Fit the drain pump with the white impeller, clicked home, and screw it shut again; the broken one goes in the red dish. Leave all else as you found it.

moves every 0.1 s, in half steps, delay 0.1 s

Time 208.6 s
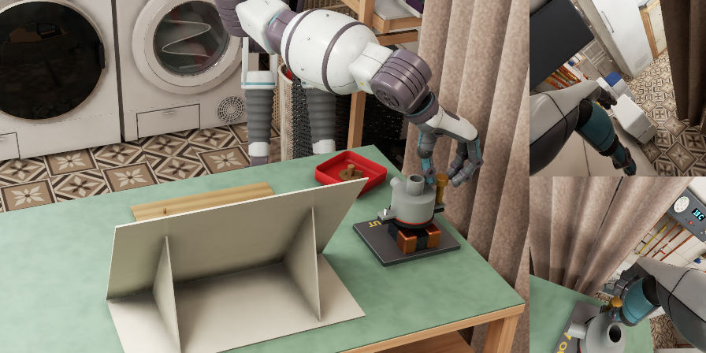C533 R595725606500600500599500516025t521536654i534581654m509582654e497668681 L741712694500600500489500599119t521513652i530370654m506370654e678716790

R497498506500572498500t502519494i499491498m499492498
R501498506500572498500t503525491i498488496m499489496e424490496
R504500504500572498500t504522492e444494500
R504500502498570498500t505522492i498487496m500491496e465518506
R504498500498570498500m500492497
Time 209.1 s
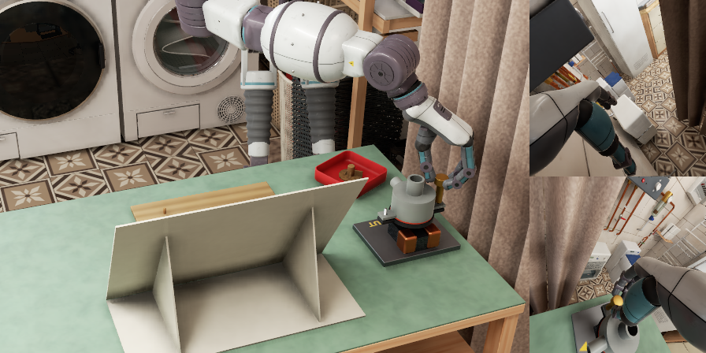C533 R594725607499600501589501455017t519541652i533579654m508577653e477668680 L741711694500600500489500599119t521513652i530370654m506370654e678716790

R504498500500574500500
R504498500500576500500
R506498501498580500500
R506498501498590502500
R506498499498598502500
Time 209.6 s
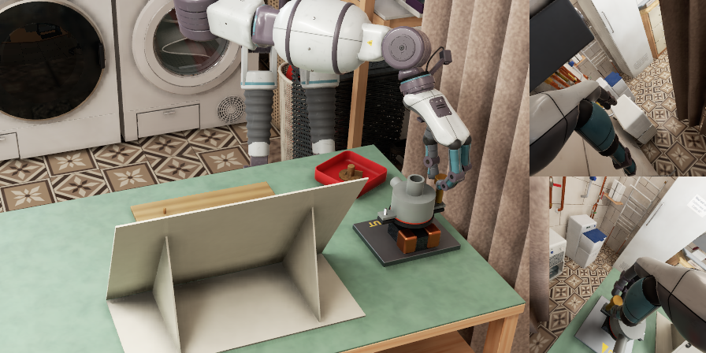C533 R594725607501600501542500409016t520541652i534579654m509577653e477671681 L740711694500600500489500599119t521513652i530370654m506370654e678716790

R504498498498592502500e582500501
R504498496498578502500
R502498496500548504500
R502498496500520504500
hold
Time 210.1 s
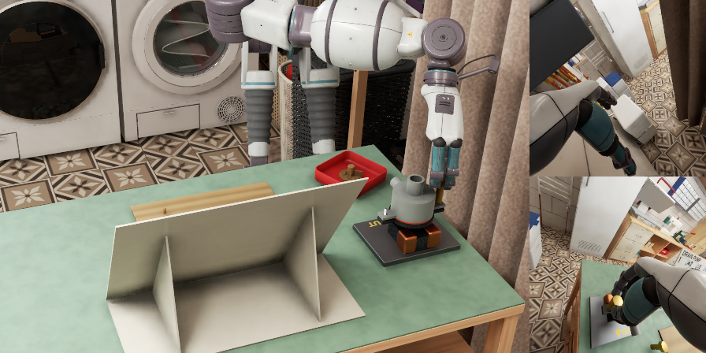C533 R595725608501600500481500402016t519541652i534578654m509577653e493672681 L741711694500600500489500599119t521513652i530370654m506370654e678716790

hold
R500496496500472500500t505517495i498491498m500495498
R500494496500440500500t502506498i499497499m500498499e440494493
R500494496500412500500t500499500i500501500m500501500
R500494496500400500500e422482494
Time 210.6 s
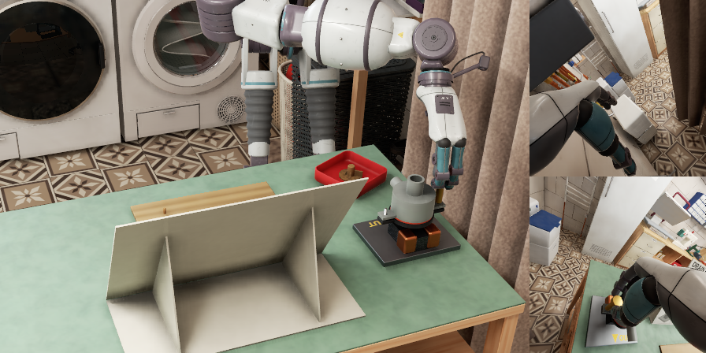C533 R595725608499600500507500400018t519540652i533579654m508577653e488672681 L741711694500600500489500599119t521513652i530370654m506370654e678716790

R498496498500404498500i500501500m500501500e436480495
R498496498500414496500t500501500i500501500m500501500
R498498498502422496500t500500499i500502500m500501500
R498500498502426498500i500501500
R498500496502428498500e508500499
